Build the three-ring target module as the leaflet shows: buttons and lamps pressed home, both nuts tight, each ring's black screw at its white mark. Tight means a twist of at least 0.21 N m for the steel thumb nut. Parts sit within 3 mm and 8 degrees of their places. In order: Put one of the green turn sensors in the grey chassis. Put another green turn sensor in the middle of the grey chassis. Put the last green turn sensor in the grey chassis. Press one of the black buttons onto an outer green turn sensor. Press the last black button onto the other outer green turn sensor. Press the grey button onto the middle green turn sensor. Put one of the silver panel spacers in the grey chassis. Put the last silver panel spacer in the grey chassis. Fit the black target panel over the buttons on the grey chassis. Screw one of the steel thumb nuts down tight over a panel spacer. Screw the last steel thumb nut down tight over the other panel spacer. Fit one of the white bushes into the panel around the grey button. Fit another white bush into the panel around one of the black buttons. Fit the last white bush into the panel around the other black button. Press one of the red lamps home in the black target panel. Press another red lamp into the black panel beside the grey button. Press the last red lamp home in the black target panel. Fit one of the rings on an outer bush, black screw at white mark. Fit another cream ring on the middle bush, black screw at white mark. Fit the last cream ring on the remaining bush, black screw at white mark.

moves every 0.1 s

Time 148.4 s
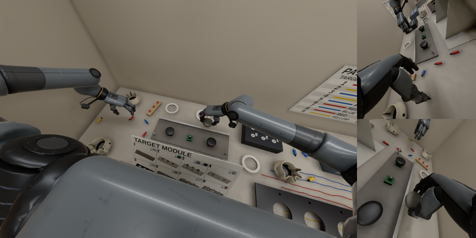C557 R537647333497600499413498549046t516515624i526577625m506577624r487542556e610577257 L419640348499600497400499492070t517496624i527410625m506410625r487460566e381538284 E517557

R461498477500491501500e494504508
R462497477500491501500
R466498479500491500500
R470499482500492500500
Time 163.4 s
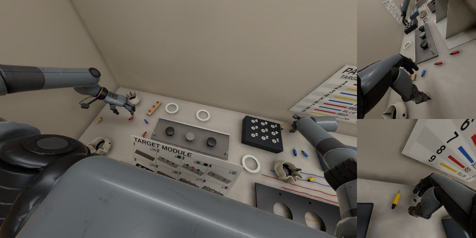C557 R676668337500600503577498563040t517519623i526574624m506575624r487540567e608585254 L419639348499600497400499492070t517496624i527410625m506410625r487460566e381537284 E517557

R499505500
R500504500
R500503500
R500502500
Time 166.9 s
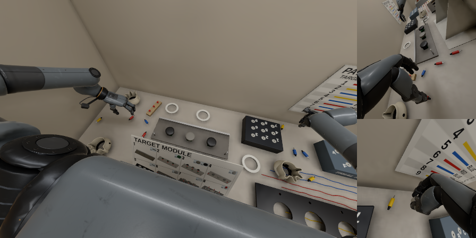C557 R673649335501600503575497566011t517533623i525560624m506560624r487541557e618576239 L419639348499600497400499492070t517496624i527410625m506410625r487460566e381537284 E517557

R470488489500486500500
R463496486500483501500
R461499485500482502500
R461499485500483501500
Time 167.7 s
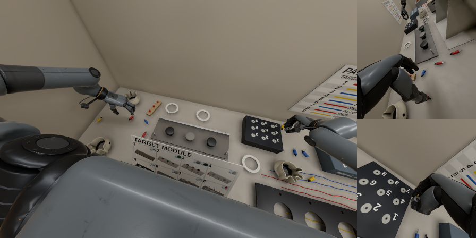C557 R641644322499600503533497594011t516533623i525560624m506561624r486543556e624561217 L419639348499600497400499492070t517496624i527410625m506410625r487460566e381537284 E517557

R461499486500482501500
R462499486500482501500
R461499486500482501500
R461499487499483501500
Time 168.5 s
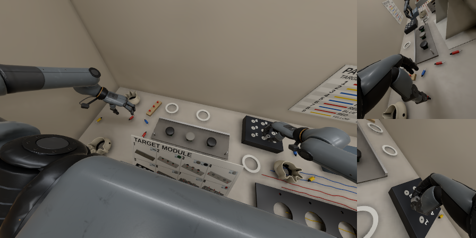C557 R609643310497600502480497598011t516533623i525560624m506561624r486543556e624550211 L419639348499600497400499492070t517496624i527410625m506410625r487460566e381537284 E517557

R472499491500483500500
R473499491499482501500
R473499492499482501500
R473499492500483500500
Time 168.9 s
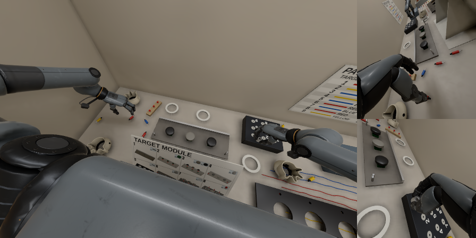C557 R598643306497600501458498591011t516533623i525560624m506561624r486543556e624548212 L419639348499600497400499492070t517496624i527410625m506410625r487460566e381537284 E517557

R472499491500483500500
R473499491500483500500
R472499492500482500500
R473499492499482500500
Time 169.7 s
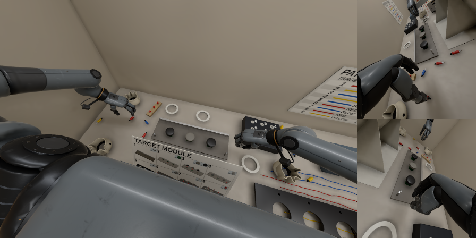C557 R575644298496600499418497557011t517533623i525560624m506561624r486543556e624553217 L419641348499600497400499492070t517496624i527410625m506410625r487460566e381538285 E517557

R473499492500483500500
R477501493499485500500
R482505495499488500500
R488509496500492500500
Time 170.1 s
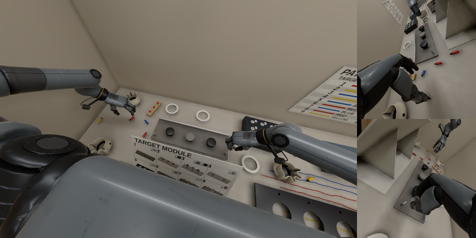C557 R564645295497600498406498533011t518533623i525560624m506560624r486543556e624558222 L419641348499600497400499492070t517496624i527410625m506410625r487460566e381538285 E517557

R495511498
R499509499
R500505499
hold
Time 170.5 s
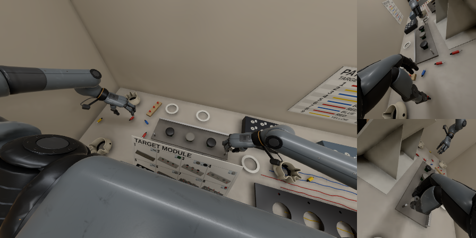C557 R562648294497600498405498530011t518533623i525560624m506560624r486543556e624561223 L419641348499600497400499492070t517496624i527410625m506410625r487460566e381538285 E517557

hold
Rt501514496
R500501500
R499503501
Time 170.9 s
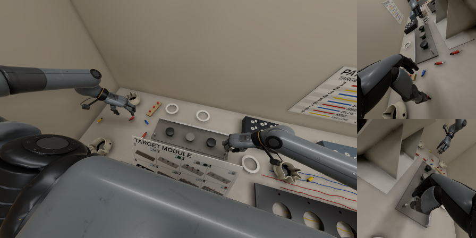C557 R562649294497600498405498530011t517533623i525560624m506560624r486543556e624561223 L419641348499600497400499492070t517496624i527410625m506410625r487460566e381538285 E517557

R499505501500499500500
R499505500
R500505500
R500505500
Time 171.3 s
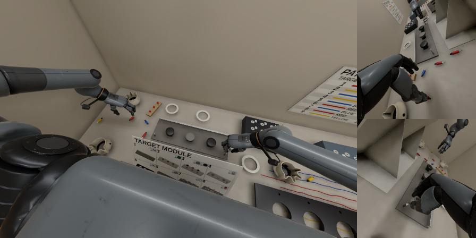C557 R562651294497600498405498530011t517533623i525560624m506560624r486543556e624563223 L419641348499600497400499492070t517496624i527410625m506410625r487460566e381538285 E517557

R500505500
R500505499
R500506499
R500506500
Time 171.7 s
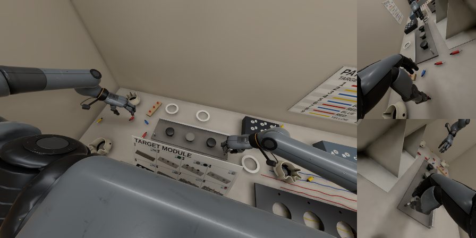C557 R562654294497600498405498530011t517533623i525560624m506560624r486543556e623564224 L419641348499600497400499492070t517496624i527410625m506410625r487460566e381538285 E517557

R500506500
R500505500
R500504500
R500503500
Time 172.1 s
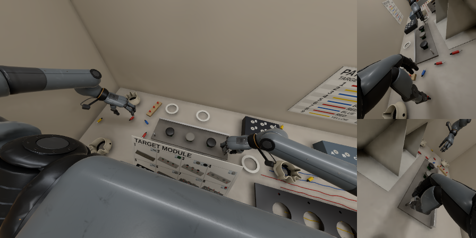C557 R562656294497600498405498530011t517533623i525560624m506560624r486543556e623566224 L419641348499600497400499492070t517496624i527410625m506410625r487460566e381538285 E517557

R500503500
R500503500
R500502500
R500502500
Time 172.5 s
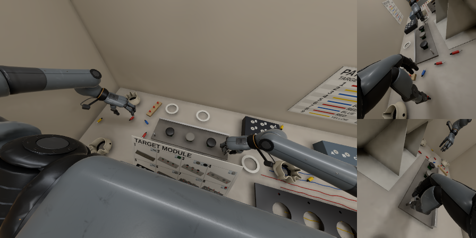C557 R562657294497600498405498530011t517533623i525560624m506560624r486543556e623566224 L419641348499600497400499492070t517496624i527410625m506410625r487460566e381538285 E517557

Rt500514495
R500501500
R500502500
R500503500
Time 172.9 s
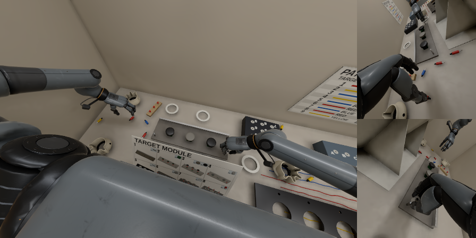C557 R562658294497600498405498530011t516533623i525560624m506561624r486543556e623567225 L419641348499600497400499492070t517496624i527410625m506410625r487460566e381538285 E517557

R500500500
hold
hold
hold
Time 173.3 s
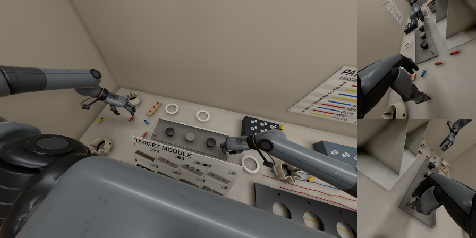C557 R562658294497600498405498530011t516533623i525560624m506561624r486543556e623567224 L419641348499600497400499492070t517496624i527410625m506410625r487460566e381538285 E517557

hold
hold
hold
hold
R500501500
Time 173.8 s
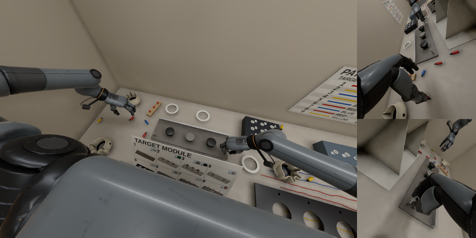C557 R562657294497600498405498530011t516533623i525560624m506561624r486543556e623567224 L419641348499600497400499492070t517496624i527410625m506410625r487460566e381538285 E517557

R500502500
R500503500t502514496
hold
R500502500
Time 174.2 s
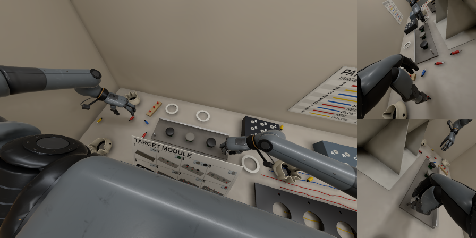C557 R562658294497600498405498530011t516533623i525560624m506561624r486543556e623567224 L419641348499600497400499492070t517496624i527410625m506410625r487460566e381538285 E517557

R500502500
R500502500
R500502501
R500502501
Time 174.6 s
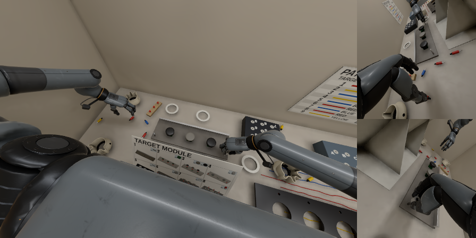C557 R562659294497600498405498530011t516533623i525560624m506560624r486543556e623568225 L419641348499600497400499492070t517496624i527410625m506410625r487460566e381538285 E517557

R500502500
hold
hold
R500501501
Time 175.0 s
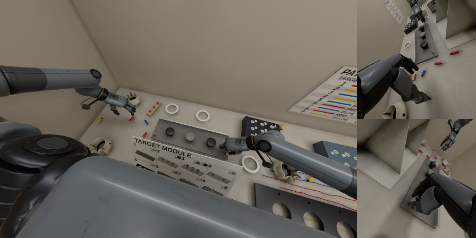C557 R562660294497600498405498530011t517533623i525560624m506560624r486543556e623568225 L419641348499600497400499492070t517496624i527410625m506410625r487460566e381538285 E517557

R500502500
R500502500
hold
R500502501
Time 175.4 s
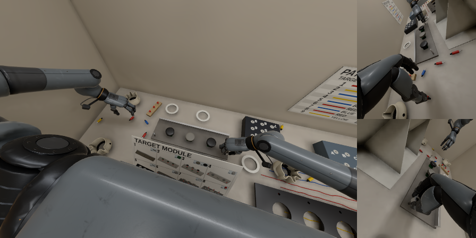C557 R562661294497600498405498530011t517533623i525560624m506560624r486543556e622569225 L419641348499600497400499492070t517496624i527410625m506410625r487460566e381538285 E517557

hold
R500502500
hold
hold
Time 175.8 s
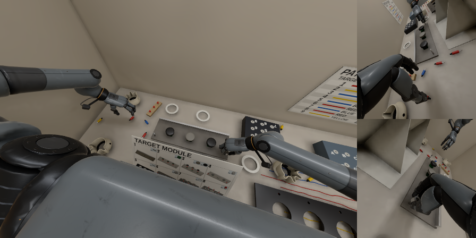C557 R562661294497600498405498530011t517533623i525560624m506560624r486543556e622569225 L419641348499600497400499492070t517496624i527410625m506410625r487460566e381538285 E517557

R499501501
R499502500
R500502500
hold
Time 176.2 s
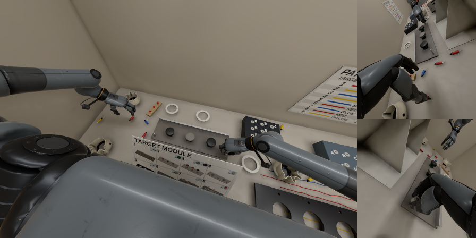C557 R562662294497600498405498530011t517532623i525560624m506560624r486543556e622569225 L419641348499600497400499492070t517496624i527410625m506410625r487460566e381538285 E517557

R500501501
R500502501
hold
R500501500
R500501500
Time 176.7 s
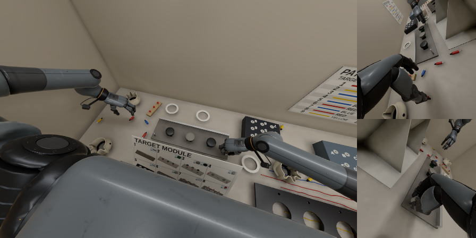C557 R562663294497600498405498530011t517532623i525560624m506560624r486543556e622570225 L419641348499600497400499492070t517496624i527410625m506410625r487460566e381538285 E517557

hold
R500502501
hold
R500502500
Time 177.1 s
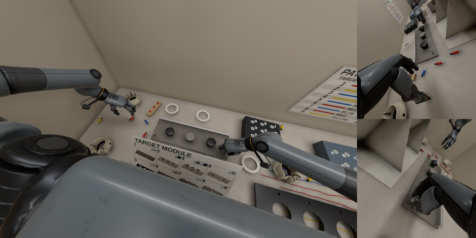C557 R562663294497600498405498530011t517532623i525560624m506560624r486543556e622570225 L419641348499600497400499492070t517496624i527410625m506410625r487460566e381538285 E517557

hold
R500501501
R500501501
R500502500
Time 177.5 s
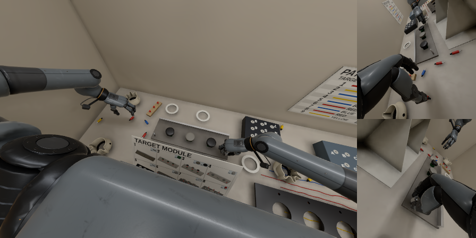C557 R562664294497600498405498530011t517532623i525560624m506560624r486543556e622571225 L419641348499600497400499492070t517496624i527410625m506410625r487460566e381538285 E517557

hold
hold
R500501501
R500502501
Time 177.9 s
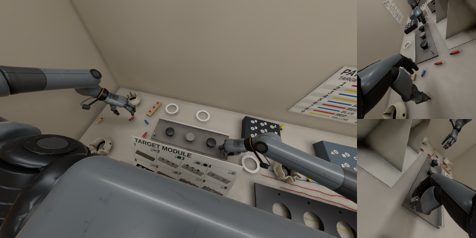C557 R562664294497600498405498530011t517532623i525560624m506560624r486543556e622571225 L419641348499600497400499492070t517496624i527410625m506410625r487460566e381538285 E517557

hold
R499501501
R499501501
R500501500
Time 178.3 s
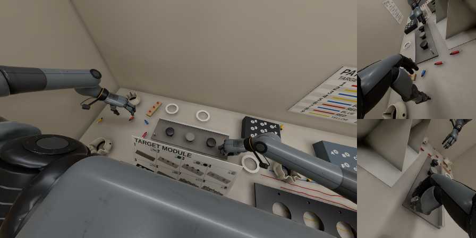C557 R562665294497600498405498530011t517532623i525560624m506560624r486543556e622571226 L419641348499600497400499492070t517496624i527410625m506410625r487460566e381538285 E517557

R500501500
hold
R500502501
hold
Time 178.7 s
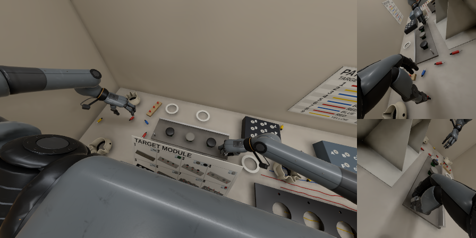C557 R562666294497600498405498530011t517532623i525560624m506560624r486543556e622572226 L419641348499600497400499492070t517496624i527410625m506410625r487460566e381538285 E517557

R500502500
hold
hold
R500501501
R500502501
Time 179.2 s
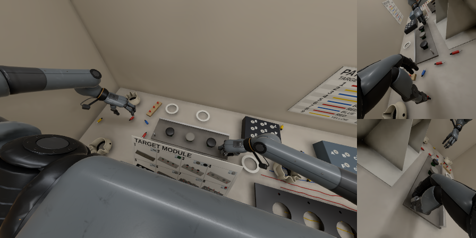C557 R562666294497600498405498530011t517532623i525560624m506560624r486543556e622572226 L419641348499600497400499492070t517496624i527410625m506410625r487460566e381538285 E517557

R500502501
R500502500
hold
hold
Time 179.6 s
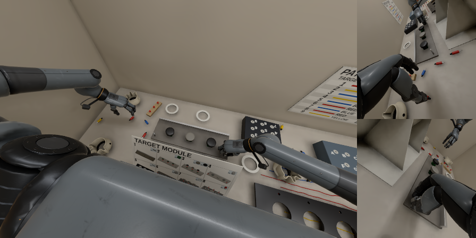C557 R562667294497600498405498530011t517532623i525560624m506560624r486543556e621573226 L419641348499600497400499492070t517496624i527410625m506410625r487460566e381538285 E517557

R500501501
R500502501
R500502500
hold
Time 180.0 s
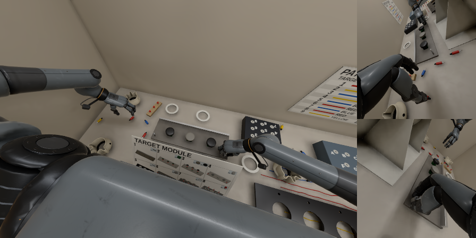C557 R562667294497600498405498530011t517532623i525560624m506560624r486543556e621573226 L419641348499600497400499492070t517496624i527410625m506410625r487460566e381538285 E517557

R500501501
R500502501
hold
R499502500
